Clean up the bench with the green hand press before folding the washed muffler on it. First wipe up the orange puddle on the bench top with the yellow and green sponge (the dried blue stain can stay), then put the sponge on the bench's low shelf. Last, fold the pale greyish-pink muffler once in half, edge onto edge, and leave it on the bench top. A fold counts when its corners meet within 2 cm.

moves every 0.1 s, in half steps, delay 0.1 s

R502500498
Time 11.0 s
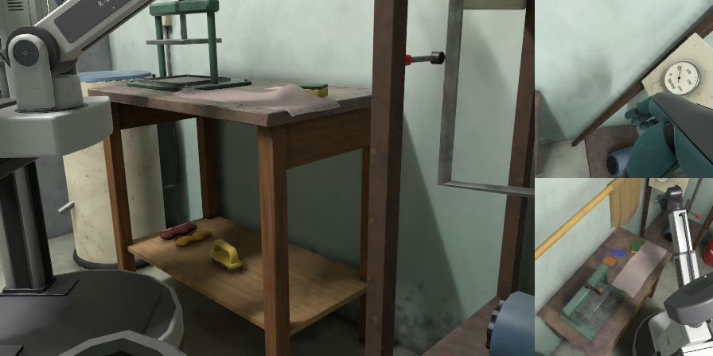C516 R546470558500600500600500497093t515490622i521603619m504605623r487605619l472601598e497432555

R493520516500488500500
R479550542500468500500
R468572560500454500500
R467578563500450500500
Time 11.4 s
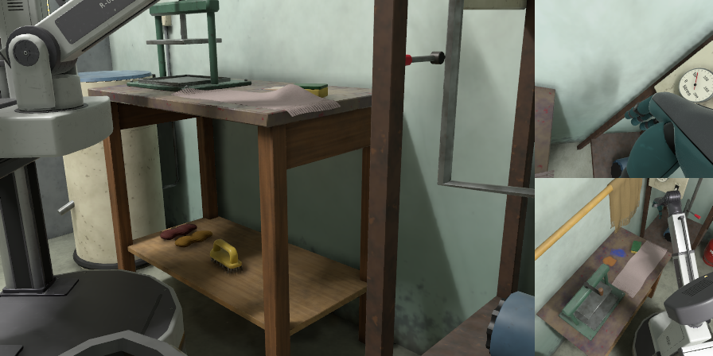C516 R542479565500600499599500516093t515490622i521603619m504605623r487605619l472602598e494440557

R467576563502450500500
R469576562502452502500
R467578565500450502500
R467576565500450500500
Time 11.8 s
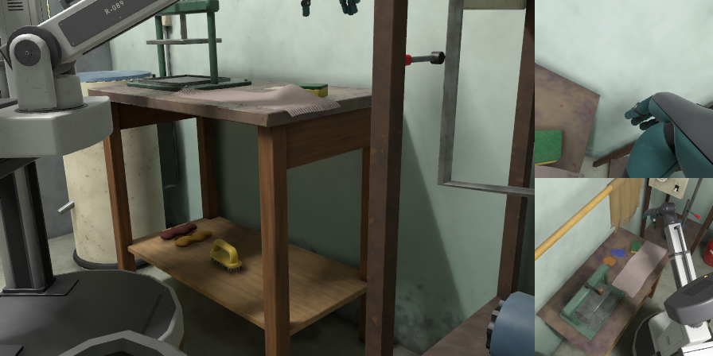C516 R536493577500600499589500546093t515490622i521603619m504605623r487605619l472602598e491451560

R469576564502450500500
R469578564502452502500
R469578562502452502500
R467576563502450502500
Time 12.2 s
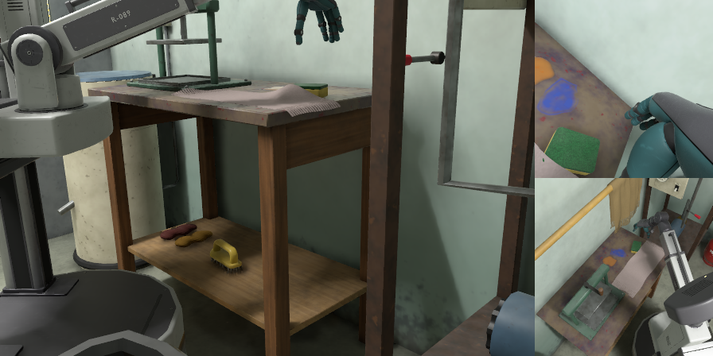C516 R529509591500600499567500574093t515490622i521603619m504605623r487605619l472602598e490465566

R476556548502462500500
R490526521
R497506505500496502500
R500500498
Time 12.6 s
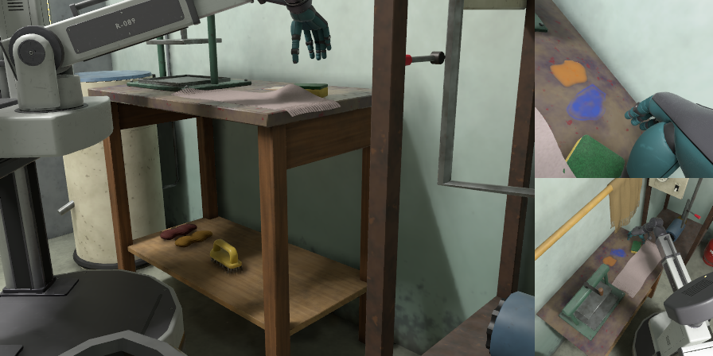C516 R525519599501600500550500587093t515490622i521603619m504605623r487605619l472602598e490475570

R502500498
R512518491500498500500t500504500i500497501m500496500r500496500l500498501
R526546480500494500500t500507500i500494502m500493500r500493500l500495503
R530562477500494500500t500510500i500491503m500490500r500490500l500493504
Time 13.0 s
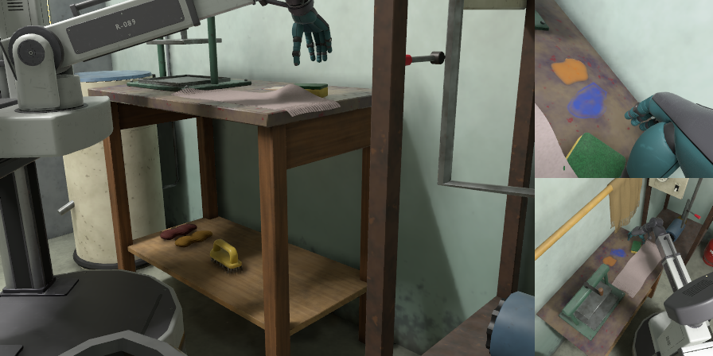C516 R526521598500600500548500588093t515492622i521602620m504603623r488603620l472600599e492476570

R521562485500496500500t500511500i500490503m500489500r500490500l500494503
R509554494t500511500i500489502m500489500r500489500l501493503
R503548497t500511500i500489501m500489500r500489500l501492503
R502534498t500510500i500489501m500489500r500489500l501491503
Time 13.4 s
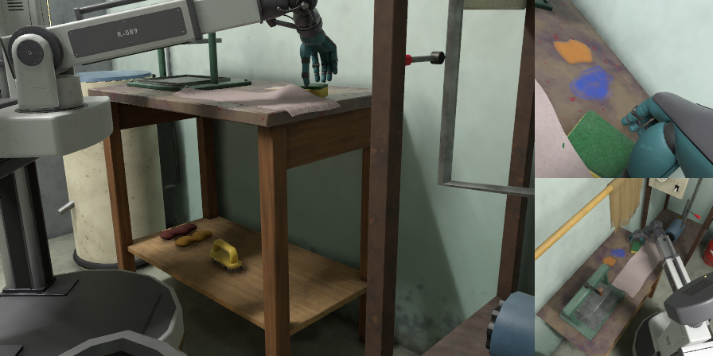C516 R530535596500600500546500589066t515507622i521587623m504588623r488588620l472590604e496488567

R500516498i500494500m500490500r500490500l500490503
Rt500507500i500495500m500495500r500496500l500492502
Rt500507500m500495500r500496500l500497501
Rt500501500i500499500m500498500r500496500l500497501
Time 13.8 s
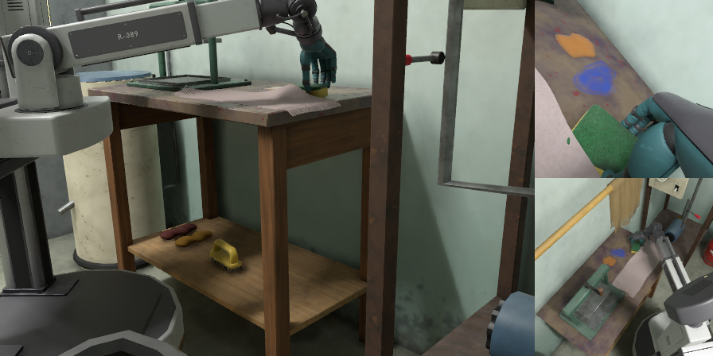C516 R530537596500600500546500589054t515512622i521581623m504581623r488580620l472581607e496490567

Rt500505499i500494500m500495499r500493500l500495501
Rt501514498i500489500m500493499r500493500l500494501
Rt501518497i500487499m500491499l500495501
Rt501517497i500488499m500492499r500495499l500496500
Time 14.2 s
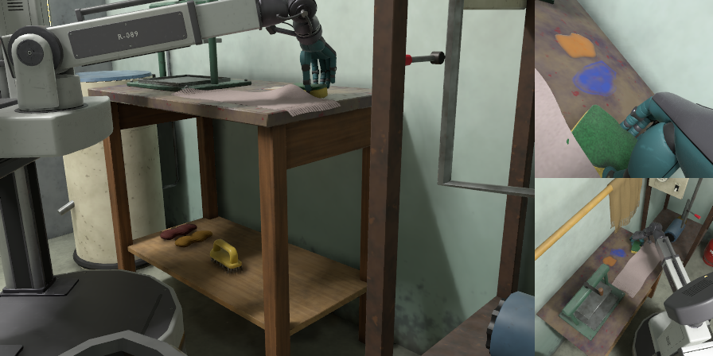C516 R530537596500600500546500589046t515516622i521576623m504577623r487575620l472576608e496490567

Ri500490499m500492499r500494499l500495500
Rt501510498
Rt500508499m500494499r500494500l500496500
Rt500506500i500495500r500494500l500496500
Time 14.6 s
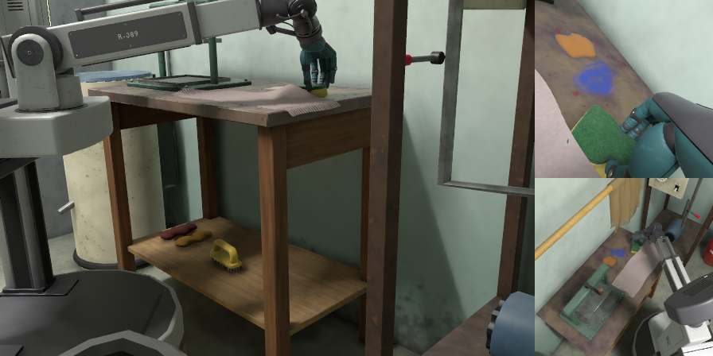C516 R530537596500600500546500589035t516521621i521571623m504572622r487570619l472570608e496490567

R508502507t500504500i500496500m500496500
R519500520t500503500m500496500r500495500l500497500
R526498533
R530494541t500505500i500498500l500498500
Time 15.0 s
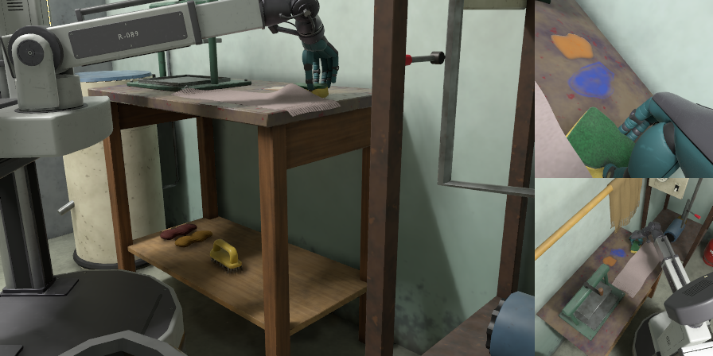C516 R532537599500600499546501589038t516517622i521570623m504570623r487566620l472566608e498490569

R521484547
R504472554t500506500r500498499
R483464563r500497499
R468464567502504500500m500497500l500499500
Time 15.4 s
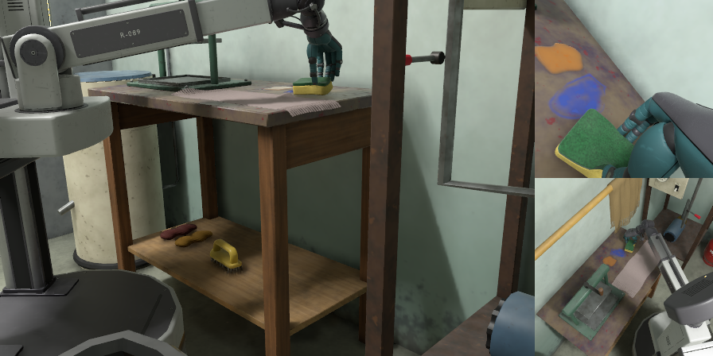C516 R535533609500600499546501589039t516516623i521570623m504569623r487565620l472565608e502487578

R454474570502508500500i500497499
R442490570502512500500t499506499
R436500572502516500500r501498500l500499500
R434504570500518500500m500497499
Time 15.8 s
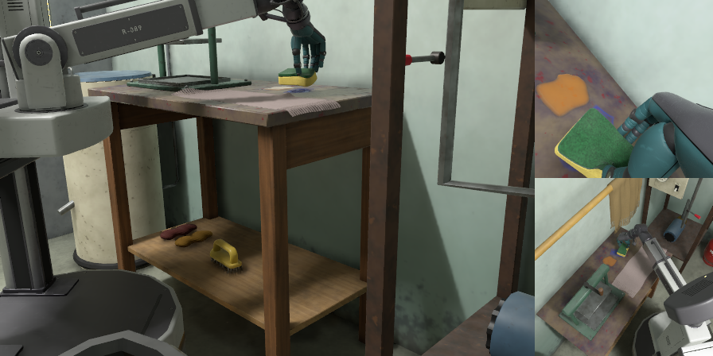C516 R524528625500600500552500585038t516516623i521570623m504568623r487563619l472564608e492483590

R434506572500516500500
R434506572502516500500
R449504554502512502500
R475502524502506502500
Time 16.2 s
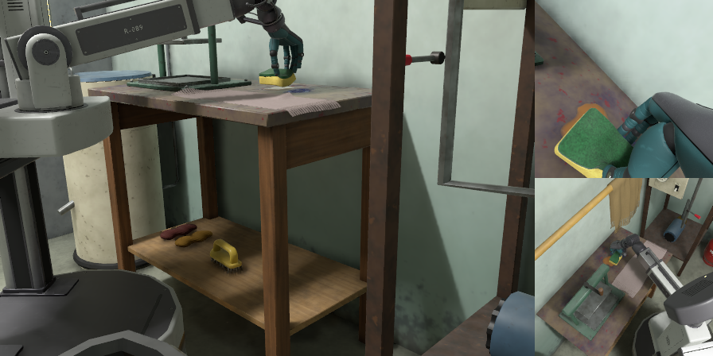C516 R510530640500600500562500578037t515516623i521569623m504568623r488563620l472563608e475484604

hold
R502500498
hold
hold
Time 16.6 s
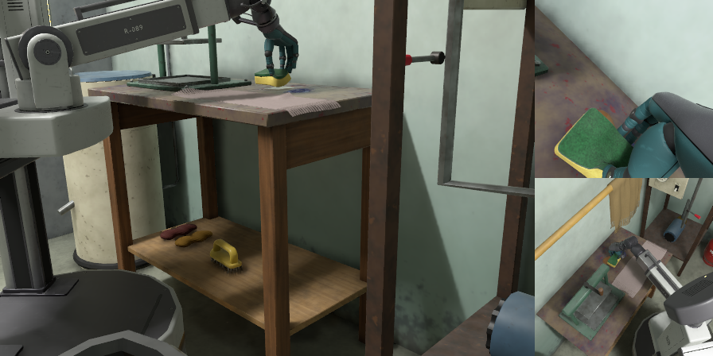C516 R508530642500600500564500577037t515516623i521569623m504568623r488563620l472563608e472484607

hold
R503500495
hold
hold
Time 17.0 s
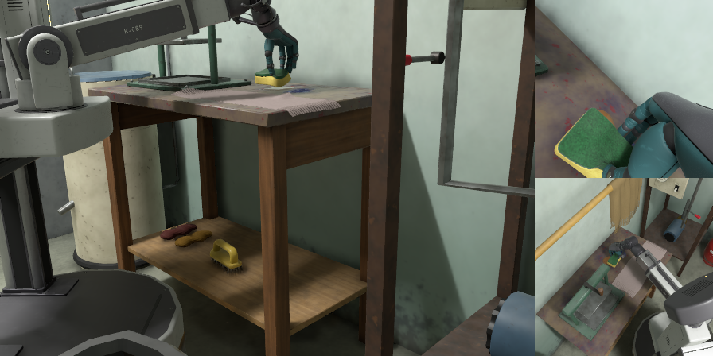C516 R509530642500600500564500577037t515516623i521569623m504568623r488563620l472563608e472484607

hold
R502518500
R502536500
R502544498
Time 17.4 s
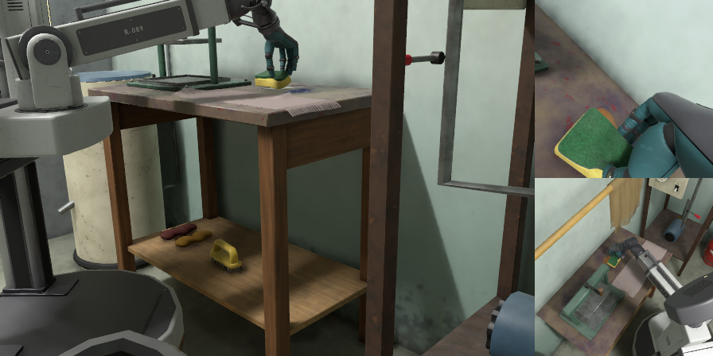C516 R509532642500600500563500577037t515516623i521569623m504568623r488563620l472563608e472486607

R502542498
R502526498
hold
R502510498
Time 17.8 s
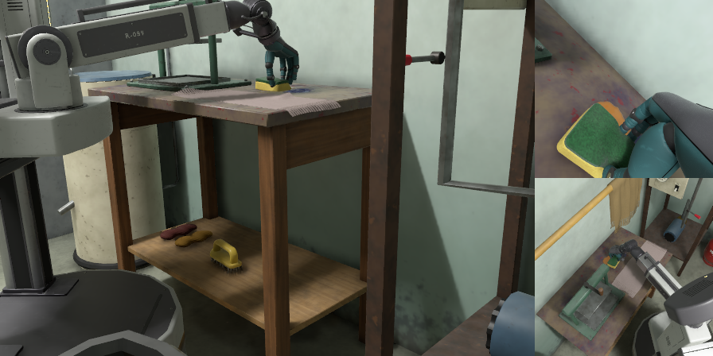C516 R509538642500600500563500577039t515516622i521570623m504568623r488563620l472563608e472491607

hold
hold
R516506517500500500500
R533506536
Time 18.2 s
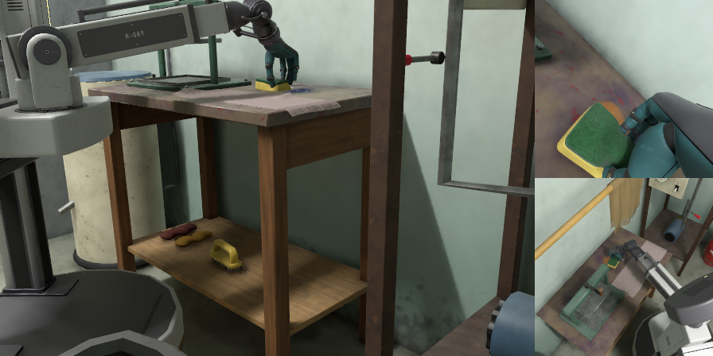C516 R509538642500600500564500577039t515515622i521570623m504568623r488563620l472563608e472492607

R541506548
R544506550
R542506550
R535506547
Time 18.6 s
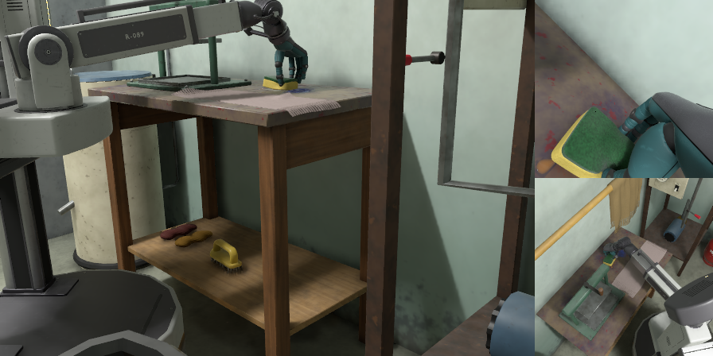C516 R518538653499600499563501577040t515513623i521569623m504567623r488563620l472563608e482491617

R508506537
R479506523
R464506496
R460506470
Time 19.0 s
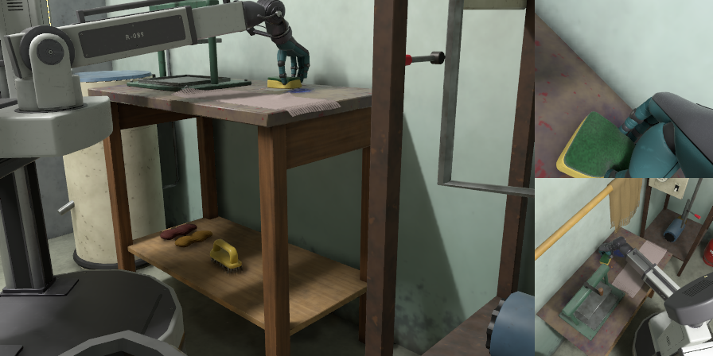C516 R517538658500600499563501577040t511513622i521569623m503567623r488564620l472563608e482491622

R459506454i500498500
R460504449r500497499
R462496451
R468482458
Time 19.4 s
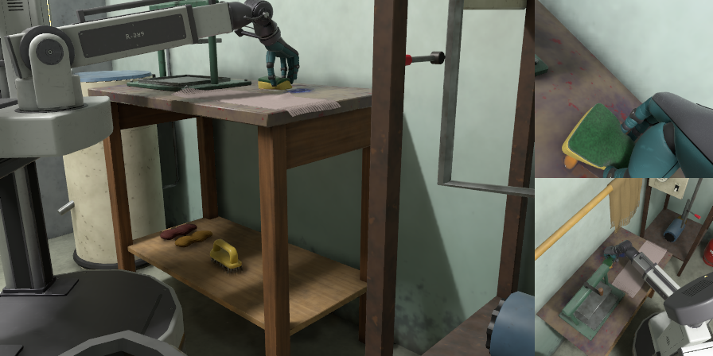C516 R507538648500600500563500577040t515515622i521571623m503569623r487565620l472563608e471491612

R482452473
R493430489
R499446496
R502478498
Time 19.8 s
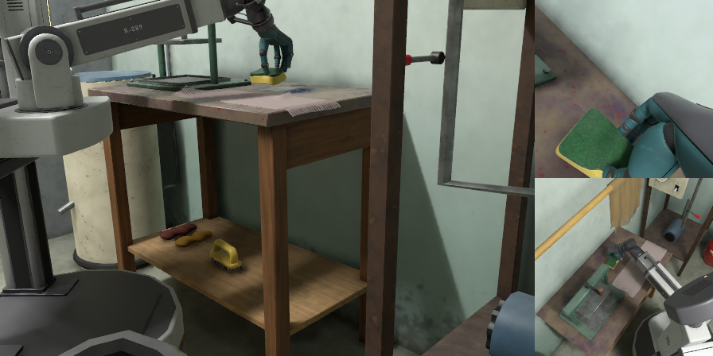C516 R505527645500600500564500577039t515515623i521570623m503568623r487563620l472563608e469482609

hold
hold
R511490457500520500500
R520482414500538500500
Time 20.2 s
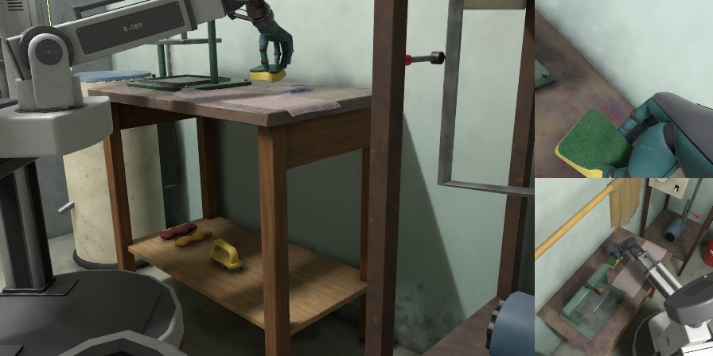C516 R506526642500600500568500574038t515516623i521570623m503568623r487563620l472563608e468481607

R521480393500546500500
R522486395500548500500
R521490393500548500500
R521494393498546500500
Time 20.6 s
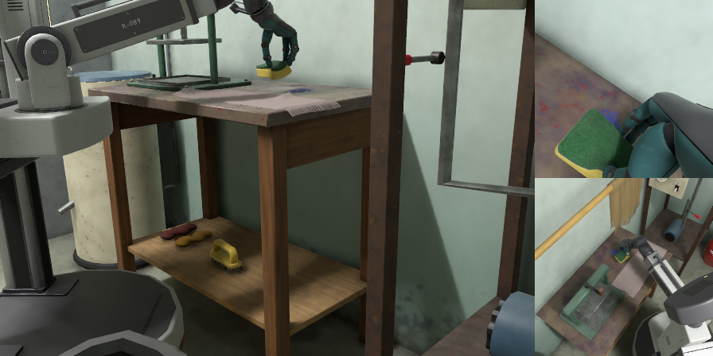C516 R509523623500600501586499551038t515516623i521570623m503568623r487563620l472563608e465479597

R523496390498548500500
R521496391498546500500
R521498391498544500500
R521498391498544500500
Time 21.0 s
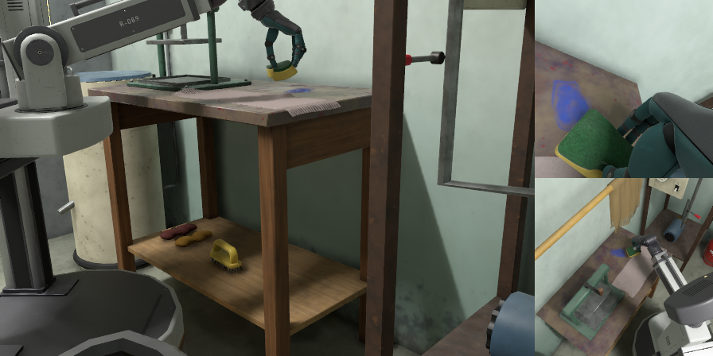C516 R514522597500600501599500515038t515516623i521570623m503568623r487563620l472563608e464479582

R519500391498544500500
R517500392498544500500
R513500393498542500500
R511500391498542500500
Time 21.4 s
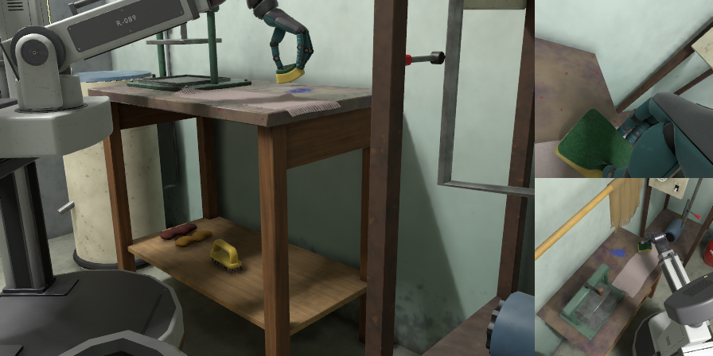C516 R517522575500600501599500484038t515516623i521570623m503568623r487563620l472563608e465478571

R506502390498540500500
R504502388498538500500
R498504390498538500500
R494504391498536500500
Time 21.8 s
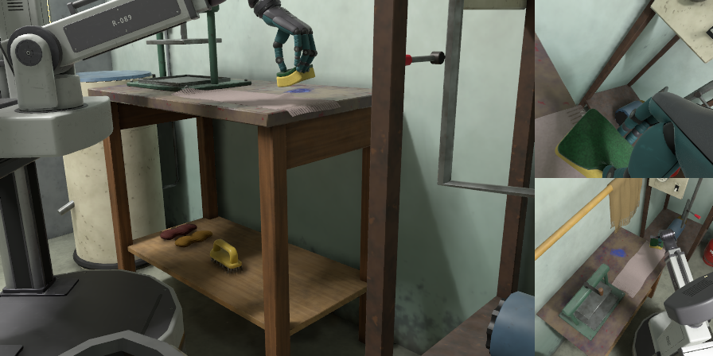C516 R517522554500600501592501460038t515516623i521570623m503568623r487563620l472563608e466478562

R490504392498536500500
R488506390498536500500
R484508393498532500500
R480508392498532500500
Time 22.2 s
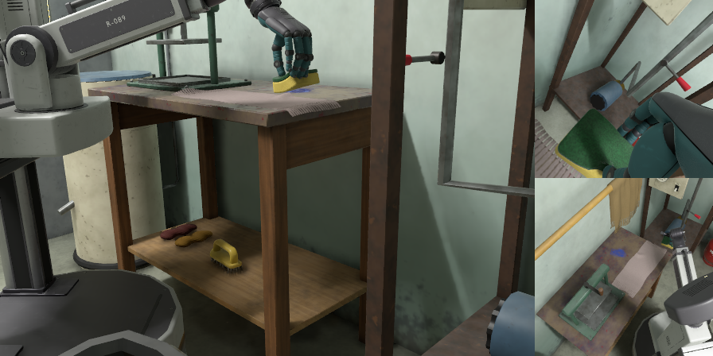C516 R514523529500600501577501436038t515516623i521570623m503568623r487563620l472563608e466479546

R475506395498532500500
R472508394498532500500
R471510396498530500500
R472510404498528500500
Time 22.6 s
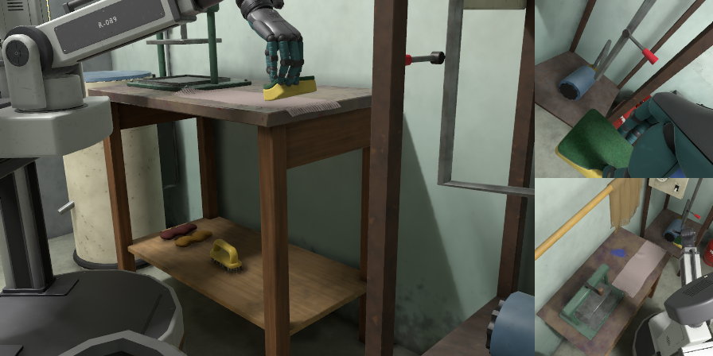C516 R508524510500600501563500422038t515516623i521570623m503568623r487563620l472563608e465480536

R482506436498518500500
hold
hold
hold
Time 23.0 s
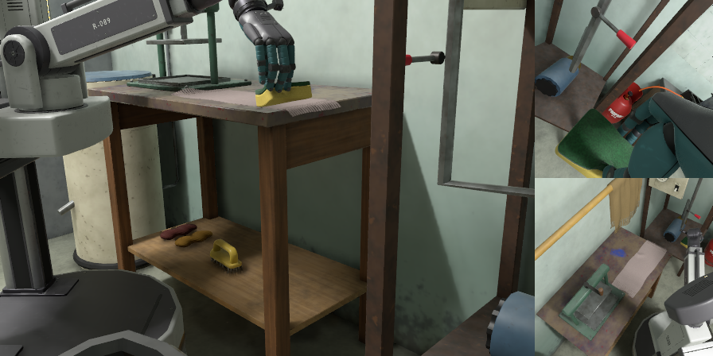C516 R505525499500600500554500416038t515516623i521570623m503568623r487563620l472563608e464481528

hold
hold
hold
R502502500
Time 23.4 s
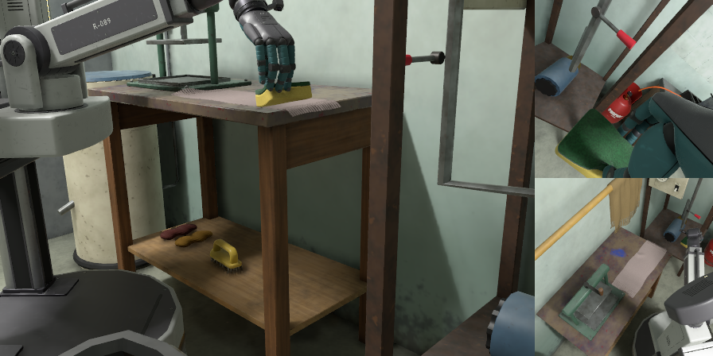C516 R505525499500600500554500416038t515516623i521570623m503568623r487563620l472563608e464481528

hold
hold
hold
R502502500
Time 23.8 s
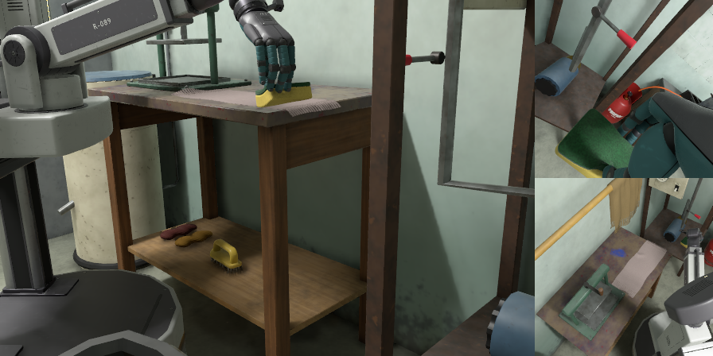C516 R505525499500600500554500416038t515516623i521570623m503568623r487563620l472563608e464481528

R502512500e500512500
R502524500e500524500
R500536500e498536500
R500546500e500546500
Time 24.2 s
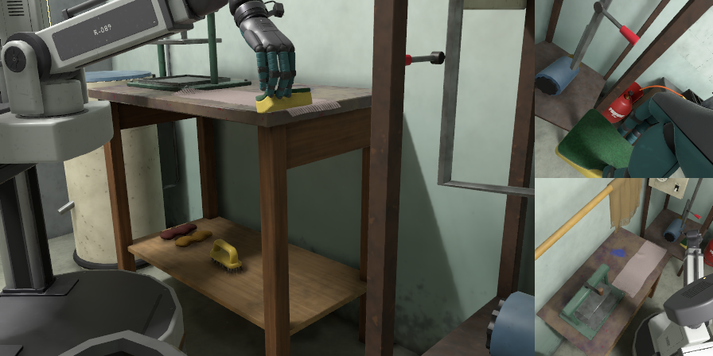C516 R505529499500600500554500416038t515516623i521570623m503568623r487563620l472563608e464484528

R502558500e500554500
R502550500e500548500
R502544500e500544500
R502542500e500542500
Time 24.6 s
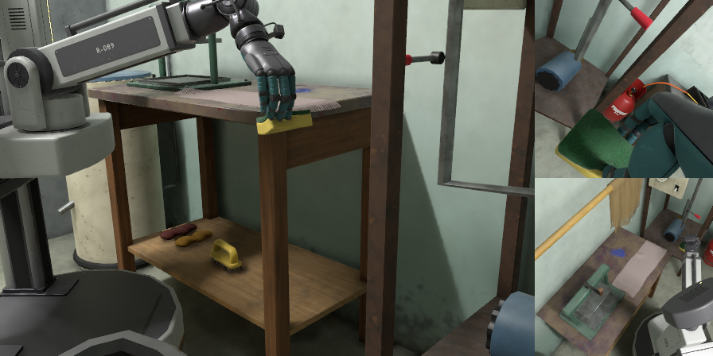C516 R505541499500600500554500416038t515516623i521570623m503568623r487563620l472563608e464497528

R502544500e500544500
R502548500e500546500
R500540498e498540500
R500540498e498540500
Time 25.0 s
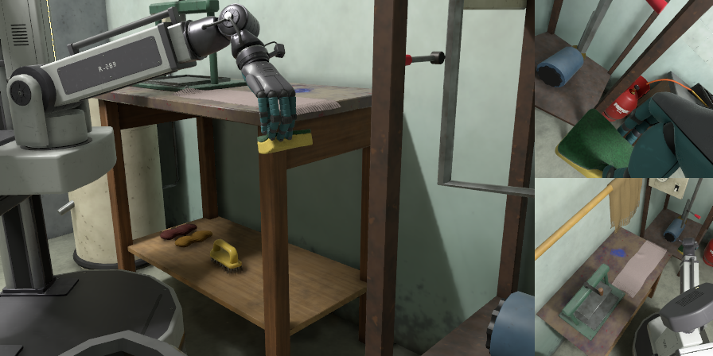C516 R505549499500600500554500416038t515516623i521570623m503568623r487563620l472563608e464504528

R502544500e500544500
R502546500e502546500
R502540500e500540500
R502538500e500538500
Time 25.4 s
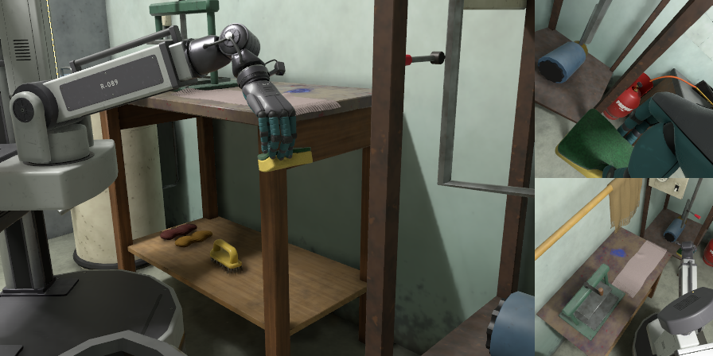C516 R505559499500600500554500416038t515516623i521570623m503568623r487563620l472563608e464515528

R500532500e500536500
R500520500
hold
hold
